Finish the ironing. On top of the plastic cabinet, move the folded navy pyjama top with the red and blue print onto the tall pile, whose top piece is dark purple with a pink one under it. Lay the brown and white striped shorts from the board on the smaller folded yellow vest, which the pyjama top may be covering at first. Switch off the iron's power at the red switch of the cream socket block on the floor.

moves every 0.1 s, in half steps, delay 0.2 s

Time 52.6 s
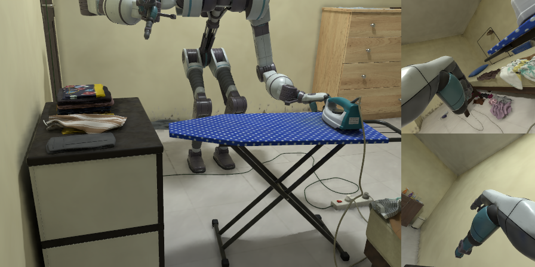C521 R451524595496551414498414449085t521486652i521629653m509555593e365515730 L669643697562571467438571534000t530447601i526441653m508446594e607618840

R500558498e509636507 L500556500e498544498
R497552496500500500500e513644506 L498552500e498544500
R500546498e515630506 L500546500e500544500
R500542500e517618503 L500542500e500542500
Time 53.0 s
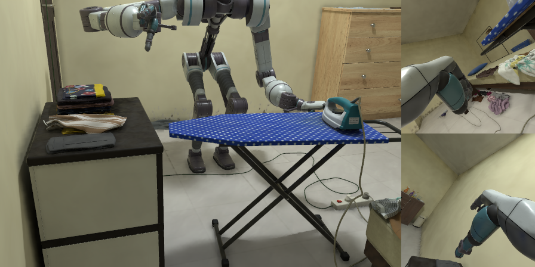C521 R451536594495551414498414449085t521486652i521629653m509555593e367540731 L669655697562571467438570534000t530447601i526441653m508446594e606627840

R500540500e516606501 L500540500e502542500
R500542500e516604501 L500540500e502542500
R500542500e518604501 L500542500e502544500
R500542500e520602499 L500542500e502544500
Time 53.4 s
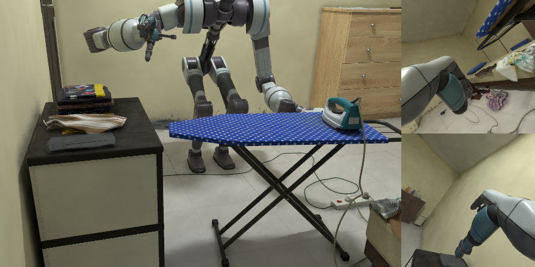C521 R451545594496551414498414449085t521486652i521629653m509555593e370563732 L669664697562571467438570534000t530447601i526441653m508446594e607636840

R498542500e522604498 L502542498e502544498
R498540500e522598498 L502540498e502544498
R500540500e522596496 L500540500e502544500
R500540502e528602495 L500542500e502544500
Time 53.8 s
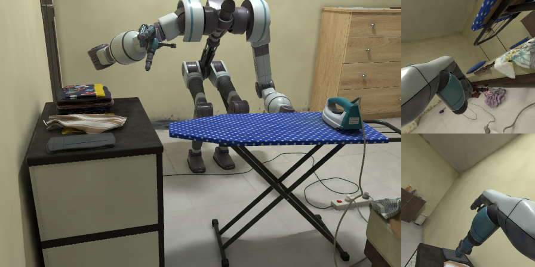C521 R451554594496551414498414449085t521486652i521629653m509555593e374584732 L669673697562571467438570534000t530447601i526441653m508446594e607646840

R500542502e534608496 L502542498e502544500
R498536500498502500500e534604495 L502536498498500500500e502540500
R498524502e531590489 L500526500e504538501
R498512502e533576489 L500514500e504526501
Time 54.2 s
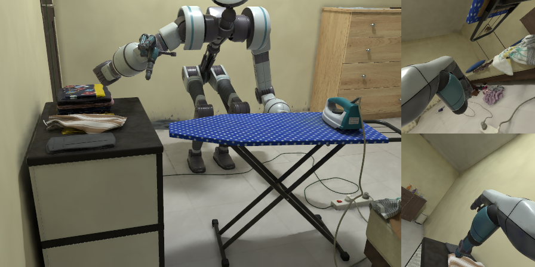C521 R451562595495551414498414449085t521486652i521629653m509555593e381606731 L669681696562571467438570534000t530447601i526441653m508446594e607655840

Re527550494
hold
R500500502
hold
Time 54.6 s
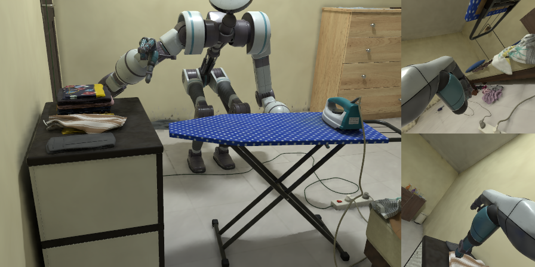C521 R450563595495550414497414450085t521486652i521629653m509555593e385616729 L669683696562571467438571534000t530447601i526441653m508446594e608658840

hold
hold
R500502500
L504514499
L513544494
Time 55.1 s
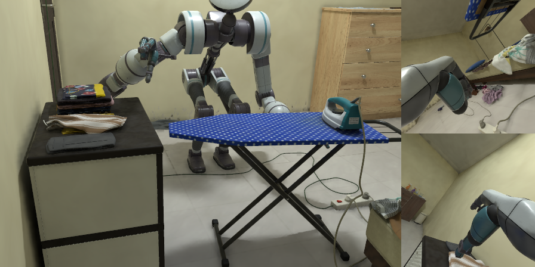C521 R451563595495551414497414450085t521486652i521629653m509555593e386617729 L669683696562571467438571534000t530447601i526441653m508446594e608658840

L523574490e505510479
L528594487e508512472
L532602485e508512464
L534606484e509512458
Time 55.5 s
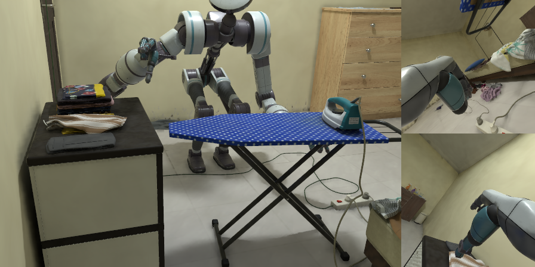C521 R451564595495551414497414449085t521486652i521629653m509555593e385617729 L673697694562571467438571534000t530447601i526441653m508446594e609660836

L534608484500500500500e511514456
L532608487e512514451
L530606487e514512447
L530602487e517512443
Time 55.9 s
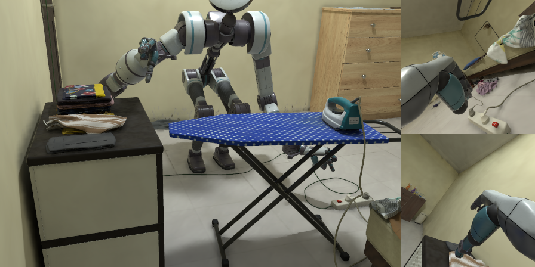C521 R451564595495551414497414449085t521486652i521629653m509555593e385617729 L680720691563570467438571533000t530447601i526441653m508446594e611663826

L528594487e517510443
L522576488
L515550491
L506524497
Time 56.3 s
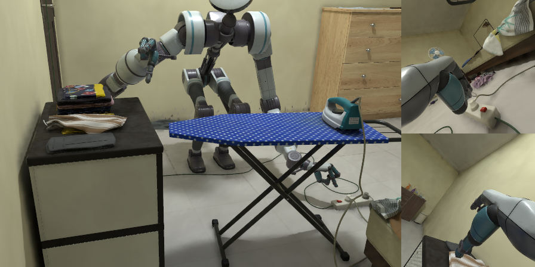C521 R451563595495551414497414449085t521486652i521629653m509555593e385617729 L687739688563570466438571533000t530447601i526441653m508446594e614665814

hold
hold
hold
hold
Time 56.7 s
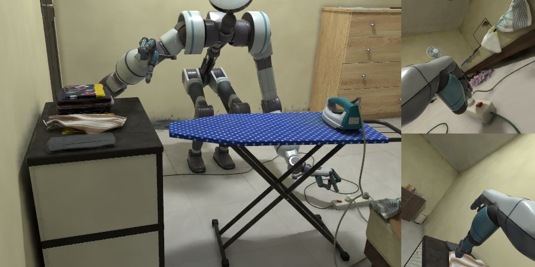C521 R451563595495551414497414449085t521486652i521629653m509555593e386617729 L687742687563571467438571534000t530447601i526441653m508446594e614665812

L508520497
L515538491
L516544489
L511536492
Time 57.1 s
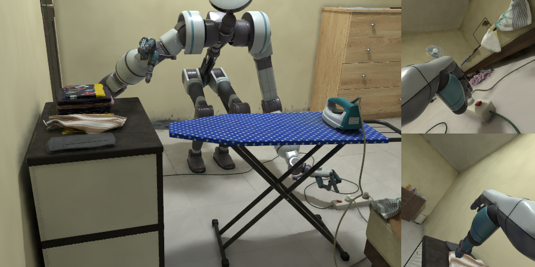C521 R451563595495551414497414449085t521486652i521629653m509555593e386617729 L689746687563571467438571533000t530447601i526441653m508446594e615665809

L507520495
L502508500
hold
hold
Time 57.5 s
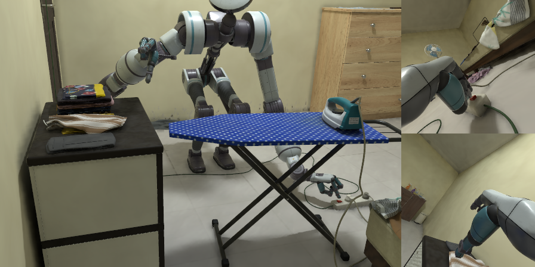C521 R451563595495551414497414449085t521486652i521629653m509555593e386617729 L691751685563570467438571534000t530447601i526441653m508446594e616665804

hold
L500502500
L500508498
L498512498
L496512499
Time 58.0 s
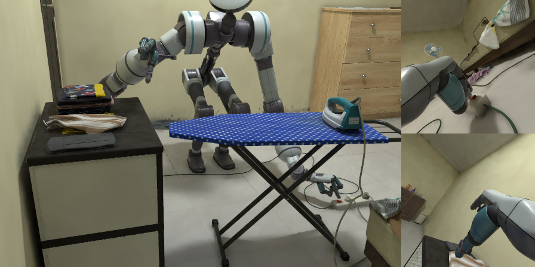C521 R451563595495551414497414449085t521486652i521629653m509555593e386617729 L691752685562571467438571534000t530447601i526441653m508446594e616665803

L496510501
L498512498
L498512498
L496510499
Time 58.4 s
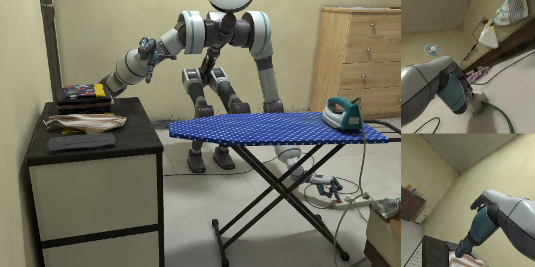C521 R451563595495551414497414449085t521486652i521629653m509555593e386617729 L690754685562571467438571534000t530447601i526441653m508446594e616666802

L496512501i499498501
L498512500
Li500499500
L500498500
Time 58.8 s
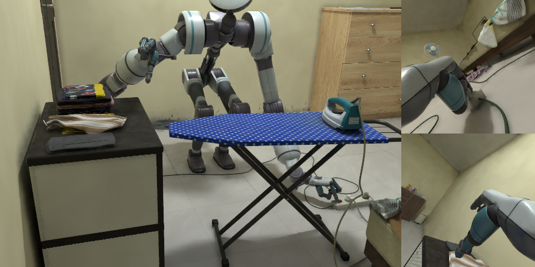C521 R451563595495551414497414449085t521486652i521629653m509555593e386617729 L689756685563571467438571534000t530446600i526440654m508446594e615666800

L500492500
L500490500i499498501
L502488500i500501500
L502488500
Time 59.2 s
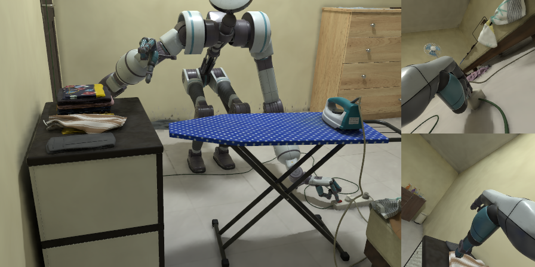C521 R451564595495551414497414449085t521486652i521629653m509555593e386617729 L689755685562571467438571534000t530446600i526439654m508446594e615666801

L500488500i500502499
L496488501
L496490503
L496490503i500501500
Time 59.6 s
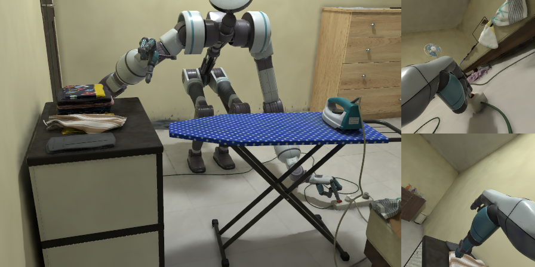C521 R451564595495551414497414450085t521486652i521629653m509555593e386617729 L689752685562571467438571534000t530446600i526441653m508446594e615666803

L496490503i500500501
L496488501
L496488501
L496490503
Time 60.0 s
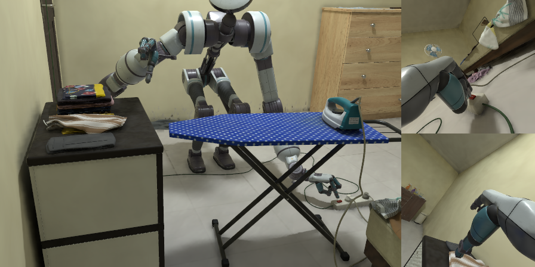C521 R451563595495551414497414450085t521486652i521629653m509555593e386617729 L688750685562571467438571534000t530446600i526440654m508446594e615666805

L496490503
L496488503
L496488503
L496488501
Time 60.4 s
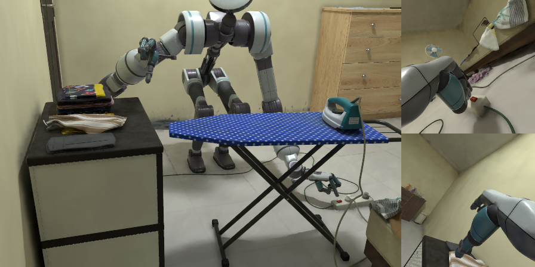C521 R451564595495551414497414449085t521486652i521629653m509555593e386617729 L687748686562571467438571534000t530446600i526440654m508446594e614666808

L498490500
L496490503
L496490503
L496490501
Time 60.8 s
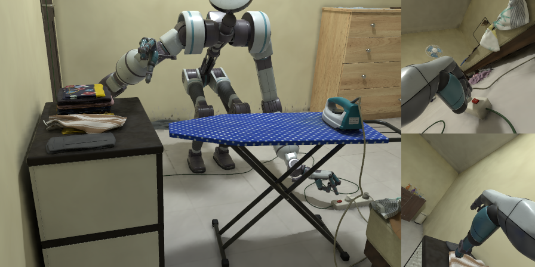C521 R451564595495551414497414449085t521486652i521629653m509555593e386617729 L687745686562571467438571534000t530446600i526440654m508446594e614665809

L496490501
L496490501
hold
hold
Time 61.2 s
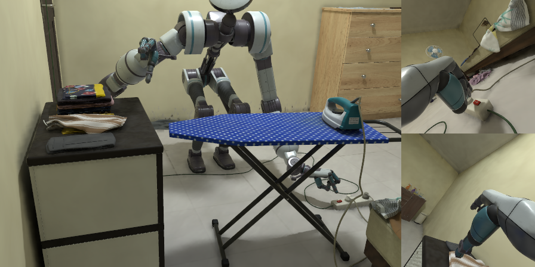C521 R451563595495551414497414450085t521486652i521629653m509555593e386617729 L686743687562571467438571534000t530446600i526440654m508446594e613665811

hold
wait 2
L487472508
L474442514
L463420520
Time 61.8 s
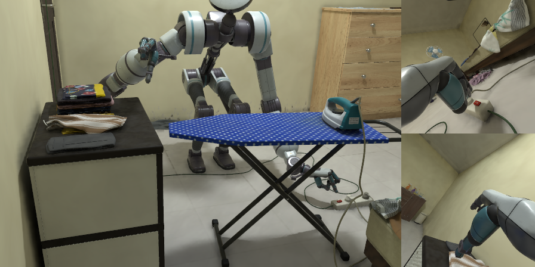C521 R451564595495551414497414449085t521486652i521629653m509555593e386617729 L686743687562571467438571534000t530446600i526440654m508446594e613665813

L457410521
L455408524
L459410523
L465424520
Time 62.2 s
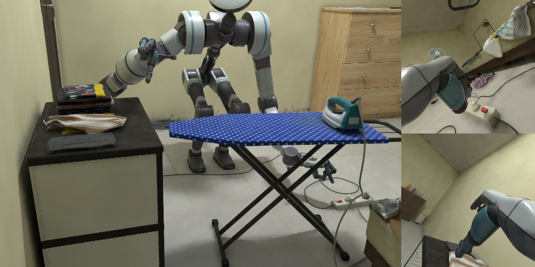C521 R451564595495551414497414450085t521486652i521629653m509555593e386617729 L677726691562571467437570534000t530446600i526440654m508446594e607663827

L474444514e491492532
L487470506
L496490503
hold
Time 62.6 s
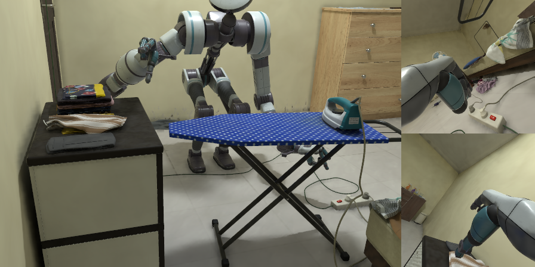C521 R451564595495551414497414450085t521486652i521629653m509555593e386617729 L670711695562571467437570534000t530446600i526440654m508446594e605661834

hold
hold
Lt499499504i499494501m500500501
Lt498504526i499482504m500498517
Lt495528549i499452504m498477546
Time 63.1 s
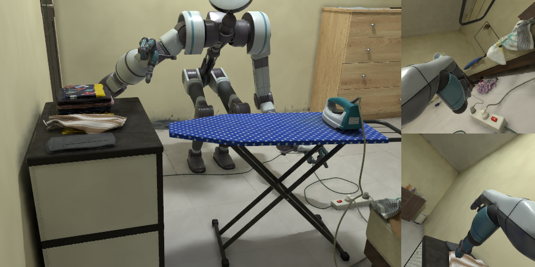C521 R451563595495551414497414449085t521486652i521629653m509555593e385617729 L670711695562571467438571534000t530446600i526439654m508446594e605661834

Lt492556547i502440500m498448556
Lt494558525i505448495m498437539
Lt497540504m500454514
Lt499519498m500477501
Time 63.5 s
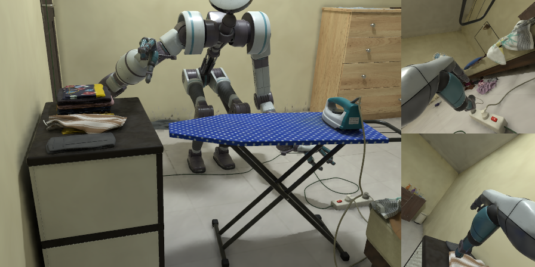C521 R451563595495551414497414449085t521486652i521629653m509555593e385617729 L670711695562571467438571534084t522495654i527382657m506399653e605661834

Lm500486500
hold
Lt500501500
hold
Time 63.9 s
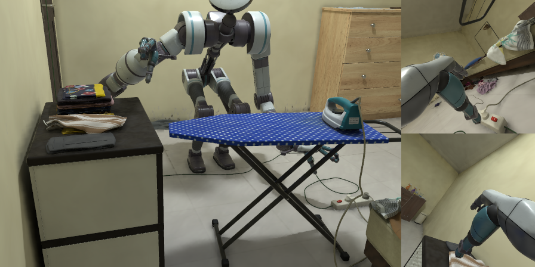C521 R451563595495551414497414449085t521486652i521629653m509555593e385617729 L670711695562571467438571534119t521513652i529376655m506372655e605661834

hold
hold
hold
hold
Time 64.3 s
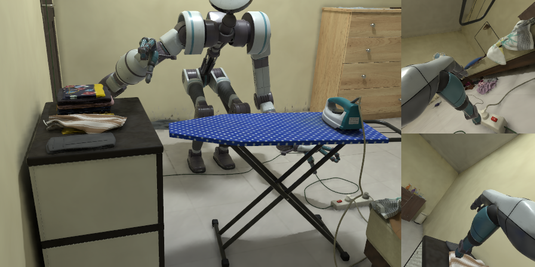C521 R451563595495551414497414449085t521486652i521629653m509555593e385617729 L670711695562571467438571534119t521514652i529376655m506370655e605661834

hold
hold
hold
hold
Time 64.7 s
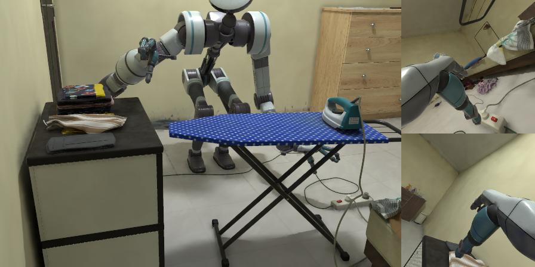C521 R451563595495551414497414449085t521486652i521629653m509555593e385617729 L670711695562571467438571534119t521514652i529376655m506370655e605661834

done
